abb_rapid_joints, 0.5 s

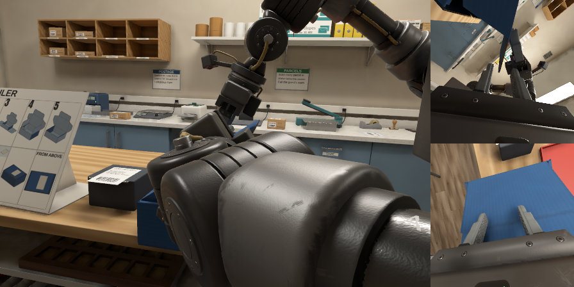R joints 126 -6 -119 96 -59 9 11, 562 12 186, 41 0 -91, 0 -100 0, 60. L joints 65 55 -76 107 -10 39 16, 506 128 208, 0 -100 0, 58 0 82, 34. Torso joints 751. Base. Camera 446 566 298, 20 -96 -20, -98 -21 4
T_ROB_R: MoveAbsJ [125.8,-5.9,-118.8,96.2,-59.1,8.7,11.4], vmax, fine, tool0;
T_ROB_R: g_MoveTo 60.1;
T_ROB_L: MoveAbsJ [65.3,55.5,-76.2,107.1,-10.1,38.9,15.7], vmax, fine, tool0;
T_ROB_L: g_MoveTo 34.2;
Set_torso [750.9];
Set_base [0.0,0.0,0.0];

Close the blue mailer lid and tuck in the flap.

T_ROB_R: MoveAbsJ [125.8,-5.9,-118.8,96.1,-59.1,8.7,11.5], vmax, fine, tool0;
T_ROB_L: MoveAbsJ [65.0,52.2,-76.2,109.2,-10.1,33.8,13.8], vmax, fine, tool0;
T_ROB_L: g_MoveTo 22.2;
